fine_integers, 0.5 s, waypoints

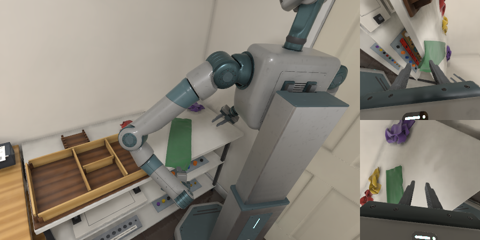R 494 -28 79, 47 33 -82, -43 -72 -54, 34. L 135 314 -8, 87 -14 -47, 47 -7 88, 60. Base. Camera -566 563 855, 79 -24 -56, -21 -97 12
49392,-2828,7921,-24905,7851,-5044,3424,13531,31390,-842,16532,14144,8399,6034,0,0,0

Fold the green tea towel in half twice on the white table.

49405,-2820,7905,-24905,7851,-5042,3424,20061,31140,-1412,14082,17566,10523,6034,-7,-22,0
